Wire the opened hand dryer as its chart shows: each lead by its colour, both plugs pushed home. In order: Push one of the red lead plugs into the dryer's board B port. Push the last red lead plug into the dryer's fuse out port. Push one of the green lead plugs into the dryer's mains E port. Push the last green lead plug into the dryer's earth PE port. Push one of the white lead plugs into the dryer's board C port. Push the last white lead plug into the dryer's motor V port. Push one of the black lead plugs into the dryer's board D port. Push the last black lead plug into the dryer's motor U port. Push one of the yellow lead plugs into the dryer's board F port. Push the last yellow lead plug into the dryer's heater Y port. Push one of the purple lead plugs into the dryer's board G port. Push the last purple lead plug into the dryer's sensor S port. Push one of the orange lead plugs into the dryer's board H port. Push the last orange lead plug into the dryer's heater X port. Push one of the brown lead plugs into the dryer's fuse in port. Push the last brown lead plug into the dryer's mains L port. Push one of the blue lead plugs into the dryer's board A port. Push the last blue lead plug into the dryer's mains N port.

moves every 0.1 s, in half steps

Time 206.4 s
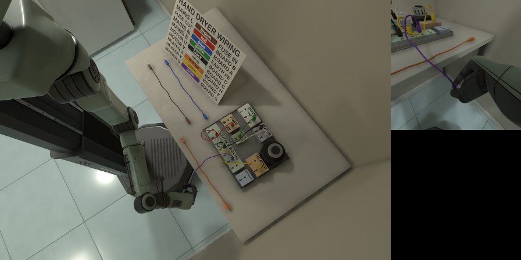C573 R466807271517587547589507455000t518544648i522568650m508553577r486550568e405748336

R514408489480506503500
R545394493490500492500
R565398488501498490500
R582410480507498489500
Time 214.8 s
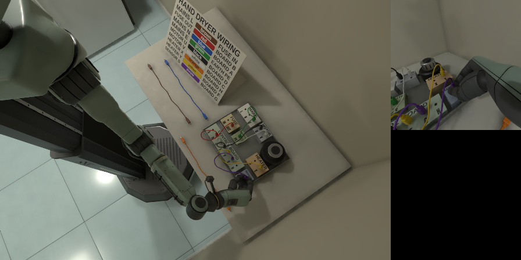C573 R527780277531572562593491464000t527545648i522569650m508554575r486552568e423746313

R502502499
hold
hold
Rt498531486
Rt498528487i506470486
Rt499513495i503486495
Rt500499500i500501500
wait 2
Rt499500500i499501500
Rt499499500i499502500
Rt498495500i499506500m500500502r500499502
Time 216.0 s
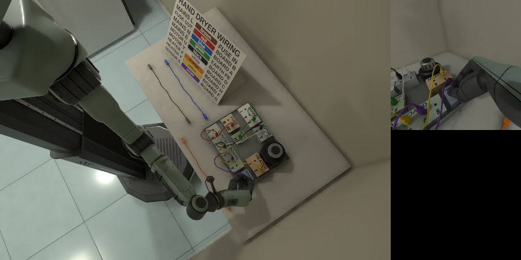C573 R527780277531572562593491464002t527542649i521571651m508554575r486552568e423746313

Rt494493500r500498506
Rt493494500m500498508r500497508
Rt495498500m500496508r500498508
Rt496500500m500499509r500499506
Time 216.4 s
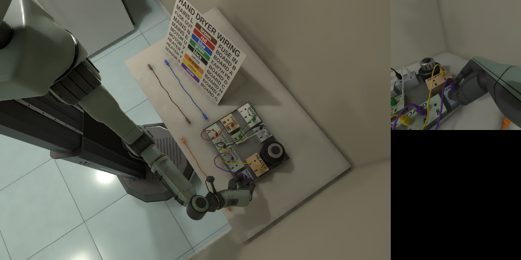C573 R527780277531572562593491464009t523536649i521577651m508552582r487549575e423746313

R500500500t496500500
R497490495t495500500m500502504r500500502
R492474486m500500503
R490462476493498500500t499500500r500500501
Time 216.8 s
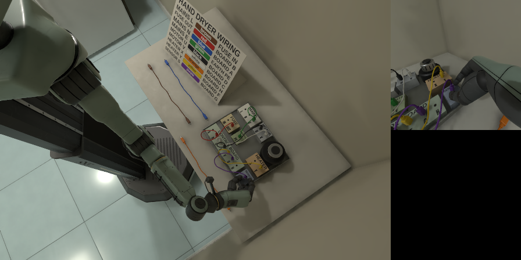C573 R526777276531572562593491464009t518536649i520577651m508552588r487548579e423745312

R487458468482498497500t501500500
R487462463465496496500
R485474460450494495500t501500500
R479484459441494496500
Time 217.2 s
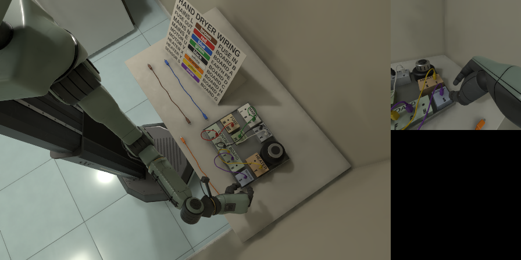C573 R523770267531585543593480470009t519536649i520577651m508552589r487548580e423746312

R472490458437494497500
R463500462438494498500
R456512466437494501500
R451526474437490501500
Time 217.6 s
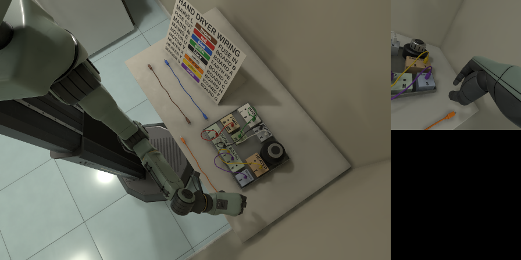C573 R516770257531595501594469487009t519536649i520577651m508552589r487548580e416747320

R452536483439486500500
R457538491441484499500
R465536496442482498500
R471532502443482500500
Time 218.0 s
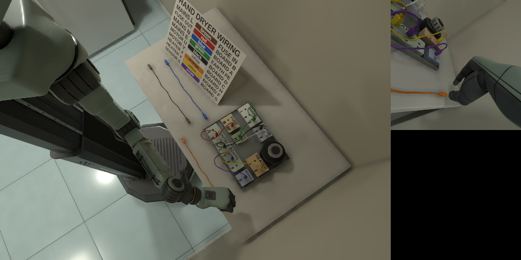C573 R507777253534588467594468510009t519536649i520577651m508552589r487548580e406749332

R473530505443484502500
R480522510445482506500
R495510510450480510500
R510498508455478511500
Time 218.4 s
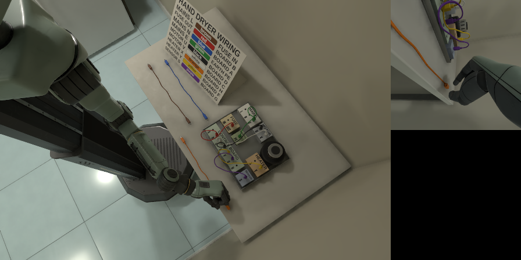C573 R502781253539566436591483537009t519536649i520577651m508552589r487548580e399748341

R519494500464476510500
R520498497473478510500
R516508495483484506500
R509512495490490504500
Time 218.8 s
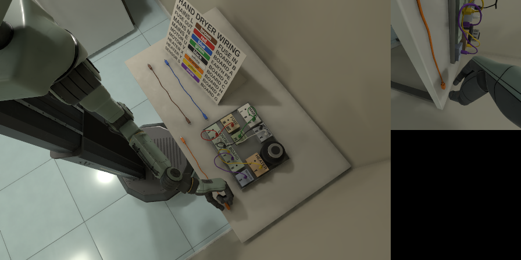C573 R506780253545555429585498552009t519536649i520577651m508552589r487548580e400748339

R503508498
hold
hold
hold
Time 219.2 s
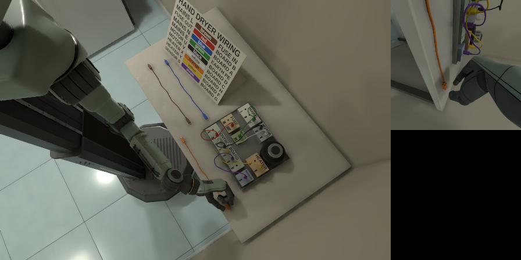C573 R507782252546553429584500555009t519536649i520577651m508552589r487548580e401748338

R499518498
R501534497500498500500
R502534499
R500526500t500502500i500496499
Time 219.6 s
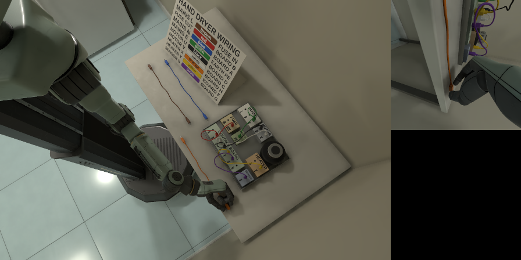C573 R507787252547553429583500555009t519536649i520577651m508552589r487548580e401748338

R498514501t500505500i501493500
hold
Rt500505500i501494500
Rt500504500i501491499
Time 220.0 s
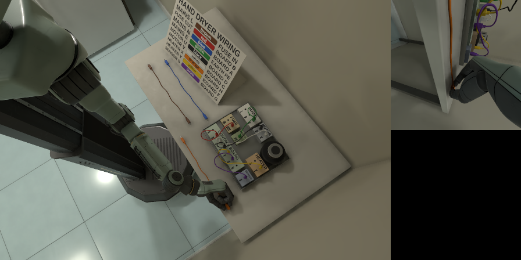C573 R507789252547553429583500555001t519542649i521572651m508552589r487548580e401748338

Rt500504500i501491499
R500504500t500501500i501495499
Rt502513495i503485494m500501499r500500498
Rt503525490i505473488m500500496r500500496
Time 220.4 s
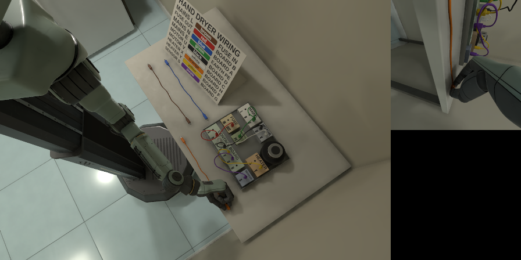C573 R507789252547553429583500555000t519543648i521569651m508552589r487548579e401748338

Rt504533485i507465483
Rm500500496r500500496
Ri506465483m500500496r500500497
Rt506530487m500500496r500500497
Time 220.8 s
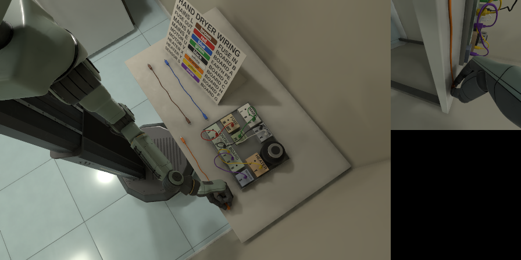C573 R507789252547553429583500555000t518545648i521569651m508552583r487548574e401748338

R497500499m500500496r500501497
R497486499501502502500
R493468500503504501500m500500496r500501497
R479458508507514493500t505524490i505471487r500501497
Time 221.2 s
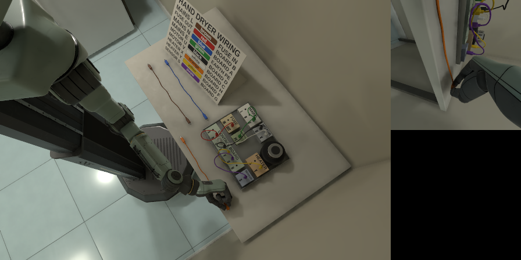C573 R506785252546554429584500554000t518545648i522569651m508552580r487549571e401748338

R462456519515522486500t504517494i503478492m500500497r500501497
R454440528525524483500t504514495i503481493m500501497r500501497
R456422532532524480500t505518493i504478491r500501498
R468414524536520482500t505522492i505475490m500502499r500501499
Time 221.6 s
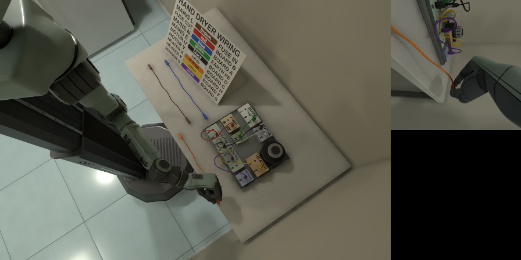C573 R496770259541563434591478535000t519544648i522568651m508553576r486551567e393746348

R482412516537514487500t505526490i505472488m500501500
R487406517539508488500t505529488i506470486
R488396519544504487500t506532486i507467484
R486388520548500487500
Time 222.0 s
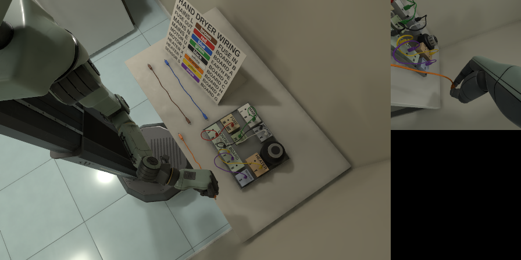C573 R493749264545576453589460520000t519544648i522568651m508554576r486551567e396747347

R483384515547498485500
R477390497540498489500
R473402479533500492500
R474416469526502493500
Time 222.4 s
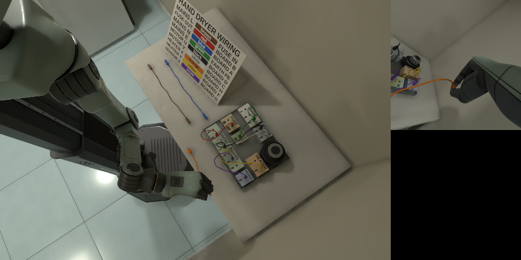C573 R488726263552582476585448507000t519544648i522568651m508554576r486551567e406749334

R474428465523506495500
R469434461521506499500
R467438457519508500500
R466440455524510501500
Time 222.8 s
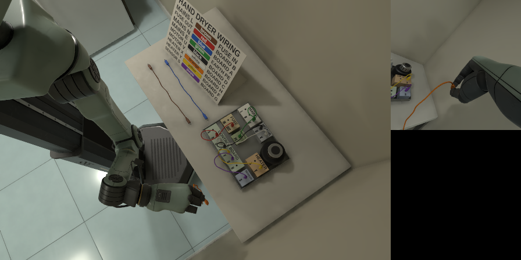C573 R481712255552584486584447494000t519544648i522568651m508554576r486551567e411747315

R466446455532512502500
R462476460536516509500
R458514470534516514500t506529488i506470486
R458544481528512515500t506530487i506468485
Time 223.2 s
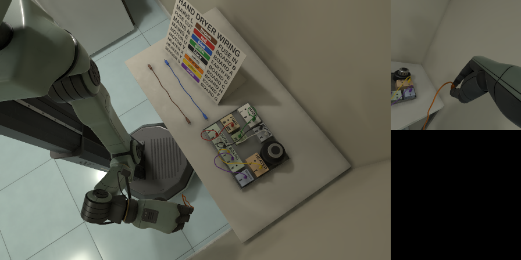C573 R472711248546589503586457472000t519544648i522568651m508554576r486551567e412743300

R461562491522508517500t507532486i507467484
R472574501520506518500
R488578507521504515500
R515578517523504514500
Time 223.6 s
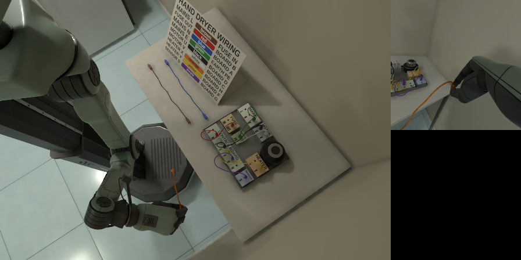C573 R467727249536592517588472462000t519544648i522568651m508554576r486551567e410745305

R542576523522506512500
R576568533522506510500
R602560543521506508500
R613546557518506506500
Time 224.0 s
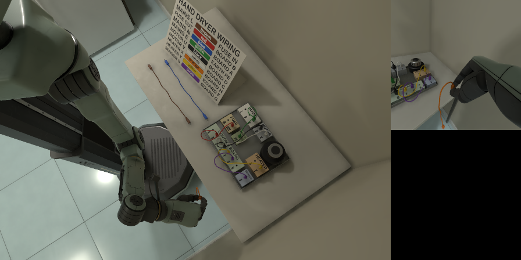C573 R482740256530590531588485456000t519544648i522568651m508554576r486551567e413747313

R609532571514506503500
R601526584513504499500
R592528589511504495500
R580544585511504498500
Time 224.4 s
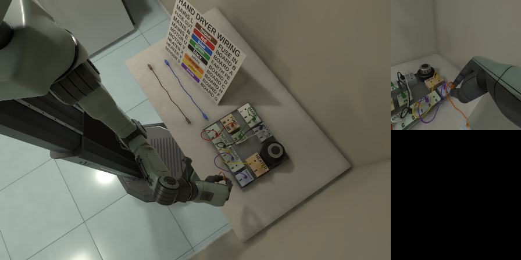C573 R504748274529587539587492452000t519544648i522568651m508554576r486551567e415748320

R568558573512502500500
R553570556510500501500
R540576541507500503500
R524572528504500502500
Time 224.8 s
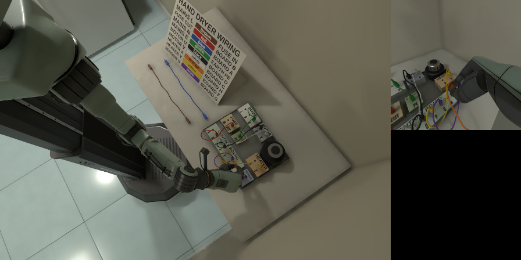C573 R517765288526585546588499452000t519544648i522568651m508554576r486551567e414748325

R512564516501500502500
R506550506500500500500
R503536501
R502518503t504530488i506468485
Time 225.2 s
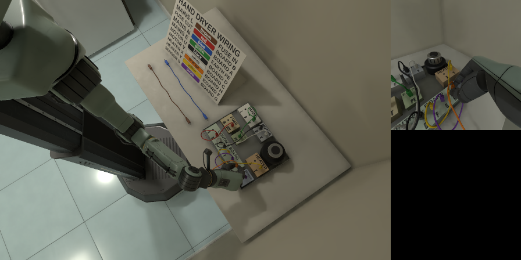C573 R518775289526585547588500452000t519544648i522568651m508554576r486551567e412748327

R501506506t503526490i505471487
R500500512t503519493i504478491m500500499r500501499
R500500512t502515496i502482494
hold
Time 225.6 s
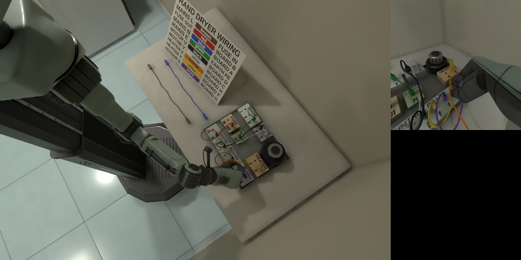C573 R519775291526585546588500452000t517543648i522568651m508554575r486552566e411748328

R501498502
hold
Rt504517494i503481493m500500501r500499501
hold
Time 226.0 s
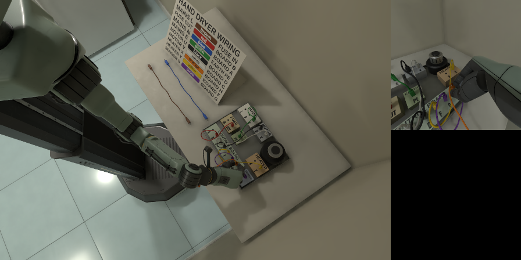C573 R519775291526585546588500452000t517543649i522568651m509554575r486552567e410748328

R500500500501500502500
R503502498500500507500
R506504494498500508500
R503506498
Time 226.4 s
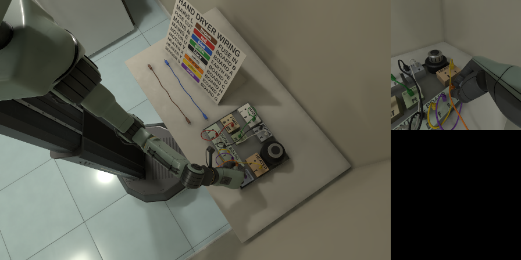C573 R519776290523586546587503452000t517543649i522567651m509554576r486551567e412748327

R500510500501500502500
R500512500
R499510498
R499512498
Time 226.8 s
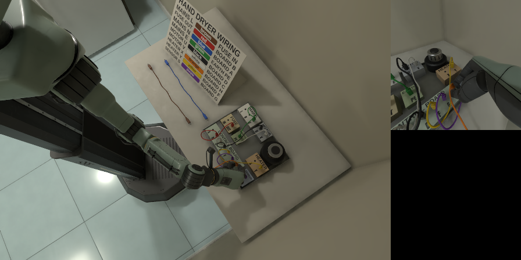C573 R519778290522586546587503452000t517543649i522567651m509554576r486551567e412748327

R501514497t504519494i504480493
R500516500t504523493i504477491
R501518502t504526491i505474489
R499520503t504529489i504471487
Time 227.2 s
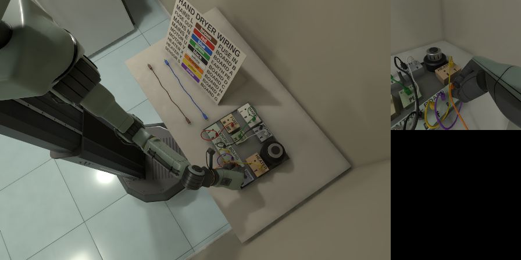C573 R519779290523585547587503452000t518543649i522567651m509554576r486551567e412748327

R502502499500500500500t505533487i506468485
R500496500t505536484i507465482
R501498502
hold
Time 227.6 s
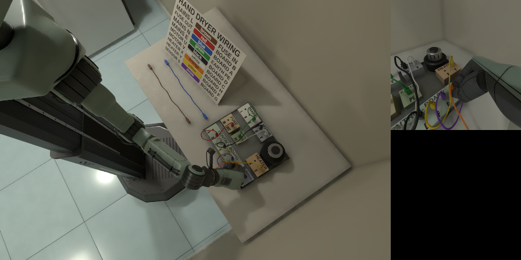C573 R519779290523585547587503452000t517543649i522567651m509554576r486551567e412748327

hold
hold
hold
R499498498499500503500t507534485
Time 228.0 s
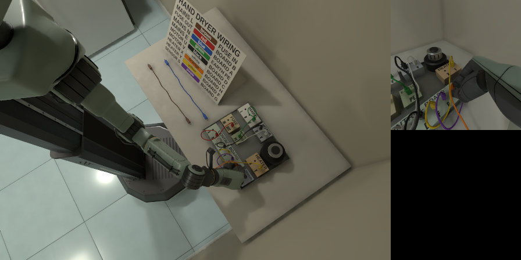C573 R519779290523586547587503452000t517543649i522567651m509554576r486551567e412748327

R497498499t505524491i504476489m500499504r500499503
R498498501500500500500t504506498i501496497m500499507r500497508
Rt503494500i498508499m499499511r500498507
Rt503492500i498509499m499500507r500499507
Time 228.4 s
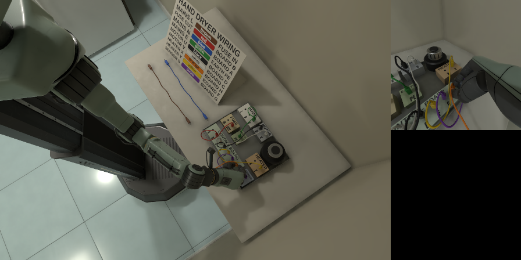C573 R519779290522586546587504451002t518541648i522571650m508553585r487549574e412748327

Rt503492500i498509499m500500507r500500506
Rt501496500i498507500m500500504
Ri498505500
R499496498m500499502
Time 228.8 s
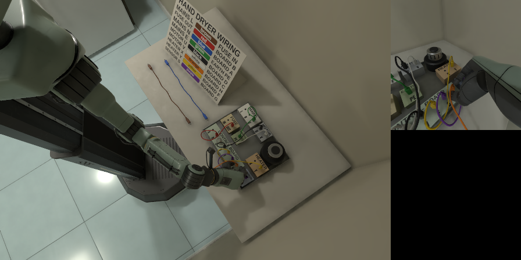C573 R519779290522586546587504452011t520536648i520578650m508553590r487549580e412748327

R498478497
R498456492i499501501
R495434489497500499500t499500501
R488420484494500499500t500501501i500499501m500500499
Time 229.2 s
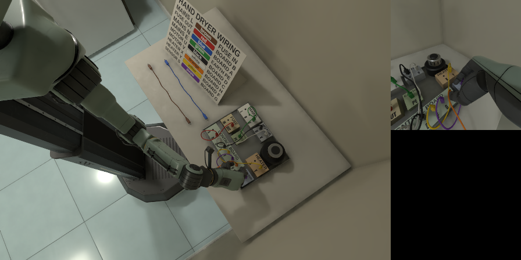C573 R518770289523586545587503451011t519536648i520580650m508552591r487549580e414748326

R472414473485502495500i500497500
R453422461477502493500t500501500
R428452448474502492500
R410488441476502496500
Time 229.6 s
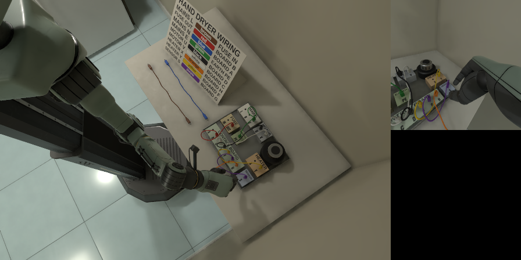C573 R506754278529591529586489450009t519537649i520577651m508552590r487549580e411748327

R405532448486502499500
R406566457492502502500
R410590464498500504500
R417600469501498506500
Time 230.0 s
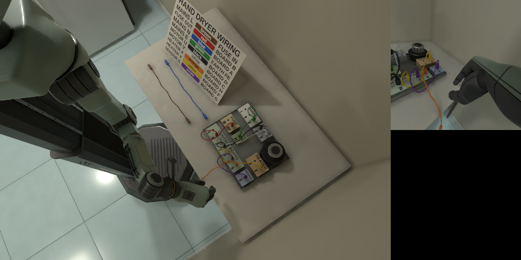C573 R485769269528593525586487450009t519537649i520577651m508552590r487549580e404748337

R427600477506498506500
R435596481510500505500
R442592479515498505500
R450584477518498503500
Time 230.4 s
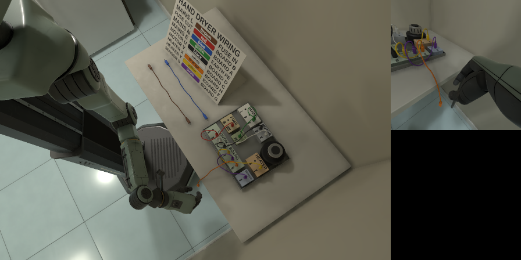C573 R472789264525591534587494451009t519537649i520577651m508552590r487549580e404748339

R460574477520498502500
R472566485519498500500
R485558495513498499500
R492546502507498500500
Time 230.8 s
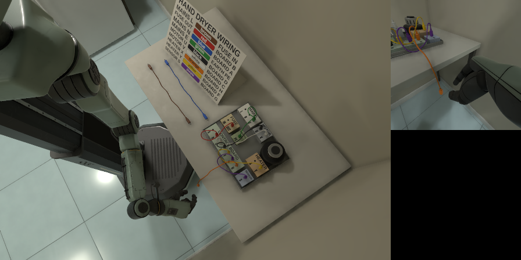C573 R466803262526585546587499452009t519537649i520577651m508552590r487549580e407749332

R498524504
hold
hold
R501502502
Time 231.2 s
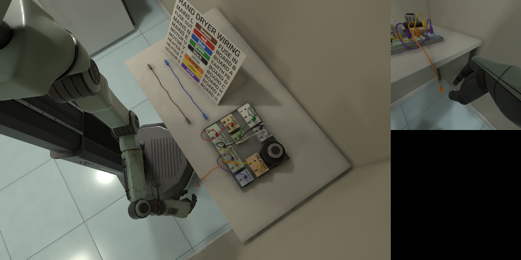C573 R466805263525585546588500452009t519537649i520577651m508552590r487549580e407749331

R511510510499498503500
R521520520498496504500
R529530529497494502500
R534536536495492503500
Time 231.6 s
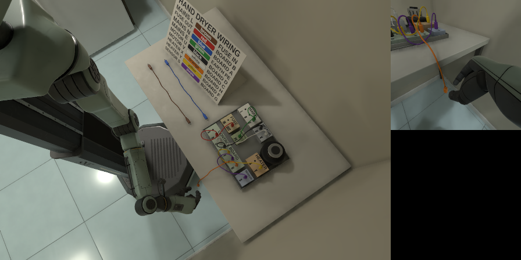C573 R470809267522586546589501454009t519537649i520577651m508552590r487549580e407749332

R527538533495494503500
R520536525
R510530517500500500500
R502522511t500503500i500497500
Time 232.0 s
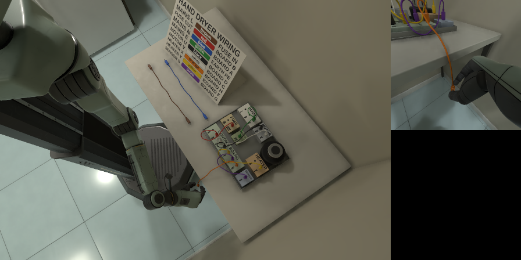C573 R475818273519587545590502457009t519537649i520577651m508552590r487549580e406749334

R500512504t500506500i501493500
hold
R500500500t500506500i501493500
Rt500506500i501493500
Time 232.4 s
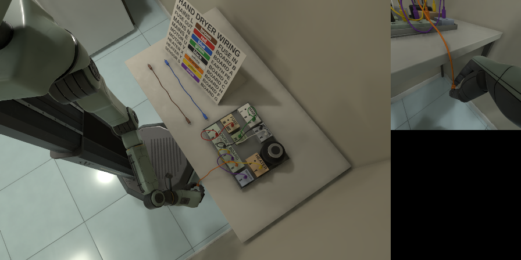C573 R475819273519587545590502457000t519542649i521570651m508552590r487549580e406749334

Rt500507498i501492498m500500499
Rt502519493i503480492m500500497r500500497
Rt504531486i506470485m500499496
Rt505534484i507468483m500500496r500500496
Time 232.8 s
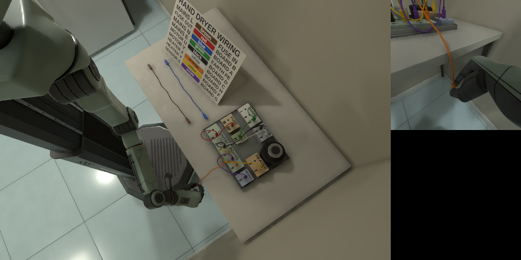C573 R475819273519587545590502457000t519544649i522568650m508552587r487549577e406749334

Rt505535484i507467483m500500496r500500497
Rm500500496r500500497
Rt506534485m500500496r500500497
Rm500500496r500500497
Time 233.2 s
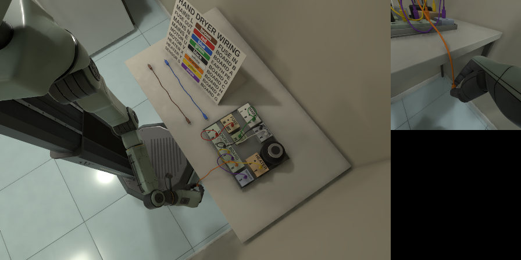C573 R475819273519587545590502457000t518544648i522568650m508552582r487549573e406749334

Rm500500496r500501497
hold
R500496500m500500497r500501497
R499482498
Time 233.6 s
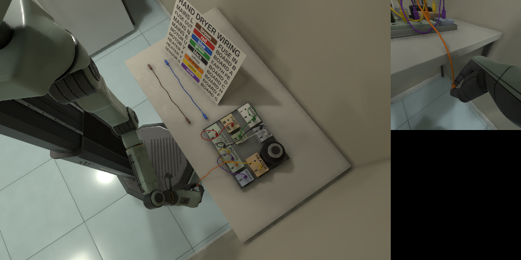C573 R475818273519587545590502457000t518544648i522568650m508552578r487550570e406749334

R494466494498504504500i507467484m500501498r500501497
R480458486496516512500
R466456479494528520500
R459450471490538525500t507534485m500501499r500501499
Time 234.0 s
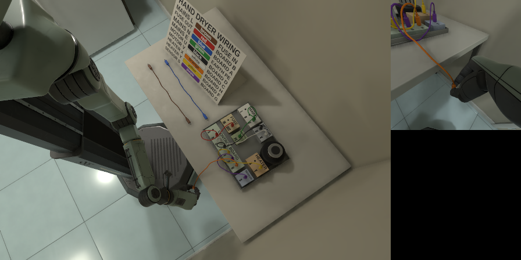C573 R469809269516591538582509443000t518544648i522568650m508553577r487551568e404748340

R457438468483544527500
R464422473480546524500
R477410479479544523500
R499404494480540517500
